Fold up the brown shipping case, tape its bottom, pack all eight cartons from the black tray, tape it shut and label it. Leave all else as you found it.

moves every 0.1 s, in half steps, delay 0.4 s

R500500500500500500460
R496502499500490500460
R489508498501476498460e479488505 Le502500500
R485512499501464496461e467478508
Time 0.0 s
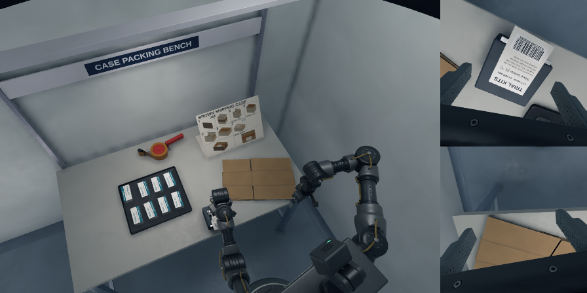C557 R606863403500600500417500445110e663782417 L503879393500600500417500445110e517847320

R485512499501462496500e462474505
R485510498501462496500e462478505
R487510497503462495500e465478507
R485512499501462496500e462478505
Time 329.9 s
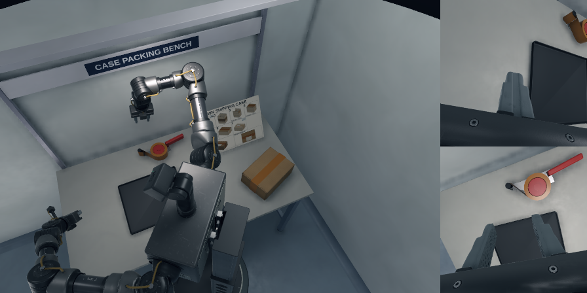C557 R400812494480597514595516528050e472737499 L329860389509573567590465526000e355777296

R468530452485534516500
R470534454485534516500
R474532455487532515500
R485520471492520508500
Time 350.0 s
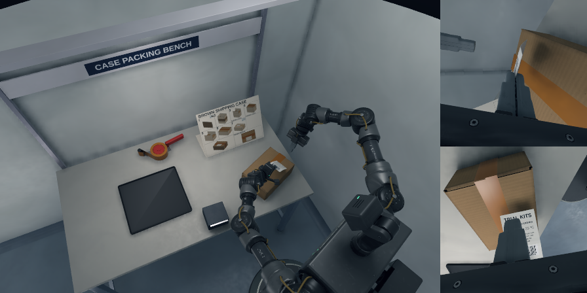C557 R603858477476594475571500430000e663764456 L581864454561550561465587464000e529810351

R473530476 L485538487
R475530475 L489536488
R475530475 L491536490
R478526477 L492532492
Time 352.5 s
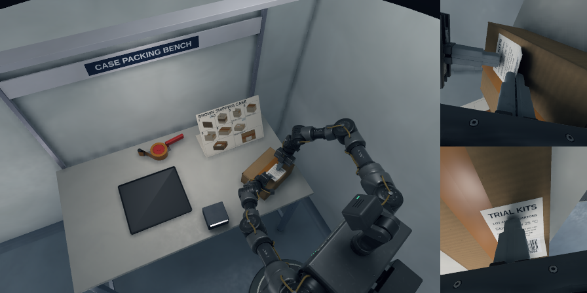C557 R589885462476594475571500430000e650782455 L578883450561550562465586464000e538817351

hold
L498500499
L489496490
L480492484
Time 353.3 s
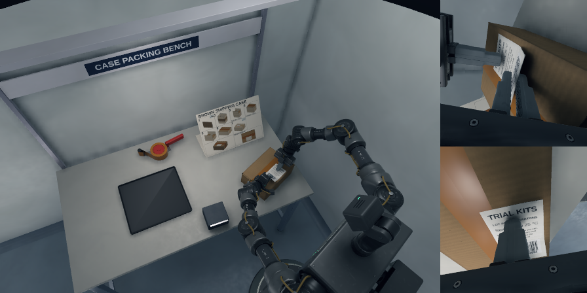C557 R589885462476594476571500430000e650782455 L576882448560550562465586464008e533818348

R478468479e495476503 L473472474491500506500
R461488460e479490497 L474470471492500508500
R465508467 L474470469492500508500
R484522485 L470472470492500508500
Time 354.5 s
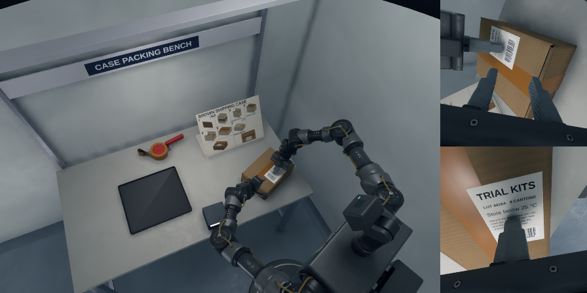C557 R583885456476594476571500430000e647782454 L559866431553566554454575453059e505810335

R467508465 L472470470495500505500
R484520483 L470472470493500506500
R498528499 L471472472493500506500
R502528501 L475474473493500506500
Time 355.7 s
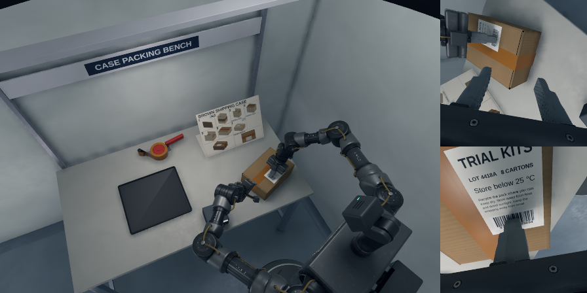C557 R577885450476594476571500430000e643784454 L544851416545576546446565446060e490796327

hold
L499502506
hold
hold
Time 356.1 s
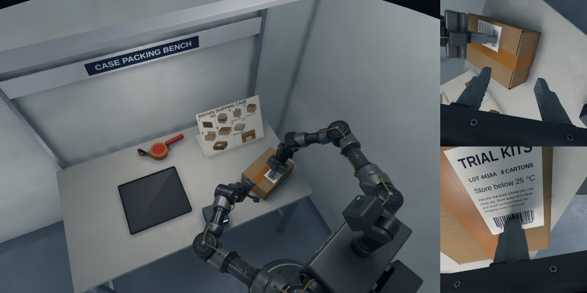C557 R577885450475594476571500430000e643784454 L544851416545576546446564446060e490796327

hold
R507468502500500498540e508474506
R512426507500500498540e523442511
R522398523500500500540
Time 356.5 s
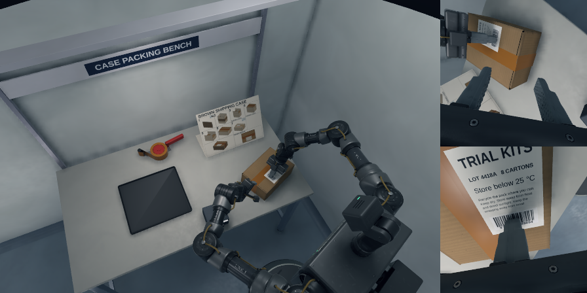C557 R577885450475594476571500430000e643784454 L544851416545576546446564446060e490796328

R538404536500500500540
R544406547500500500540
R545410551500500500531
R547412550
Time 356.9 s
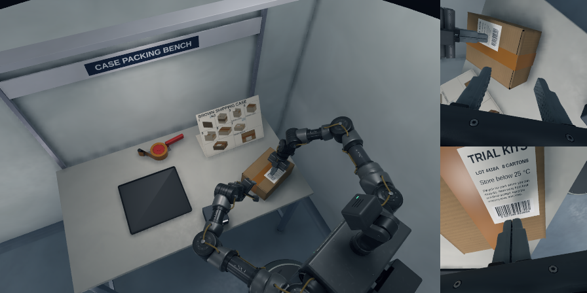C557 R580874453476594476571500430015e648775455 L543852417545576546446564446060e490796328

R545420542
R529448524
R510480508
hold
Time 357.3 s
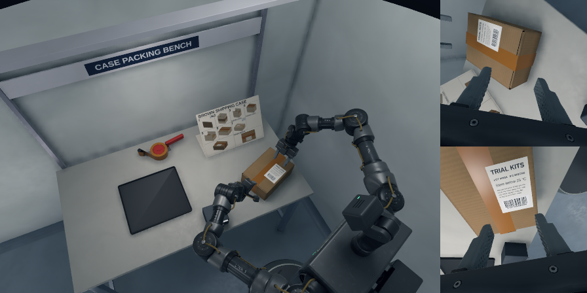C557 R588857461476594476571501429060e656766456 L544851417545576546446564446060e490796327

hold
hold
hold
hold
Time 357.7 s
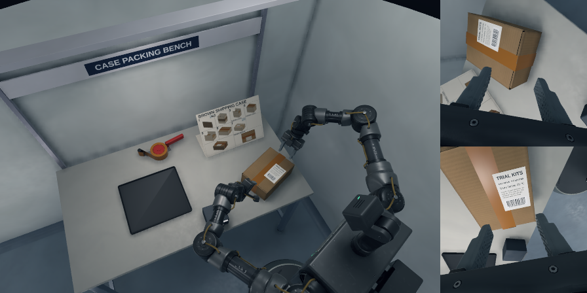C557 R593848466476594476571500429060e662759456 L544851416545576546446564446060e490796327

hold
hold
hold
hold
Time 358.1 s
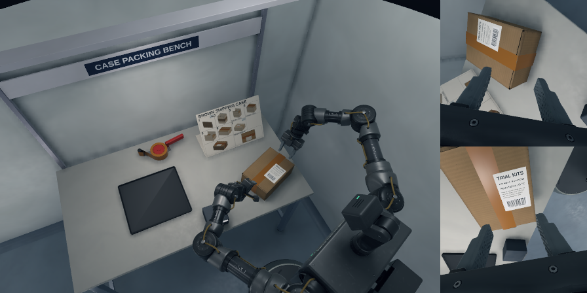C557 R593848466476594476571500430060e662759456 L544851417545577546446564446060e490796327

hold
hold
hold
hold
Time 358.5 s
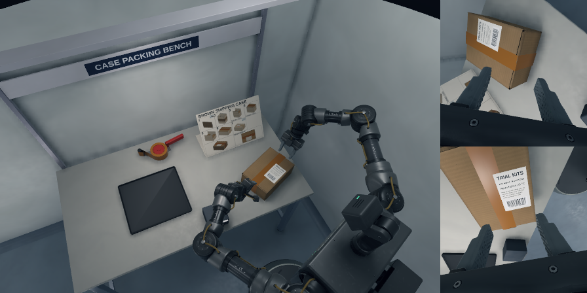C557 R593848466476594476571500430060e662759456 L544851417545576546446564446060e490796327

hold
hold
hold
hold
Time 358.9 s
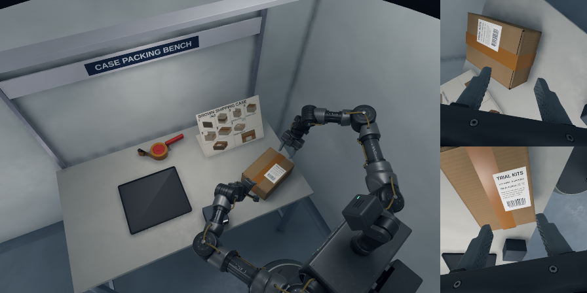C557 R593848466476594476571500430060e662759456 L544851417545576546446564446060e490796327

done
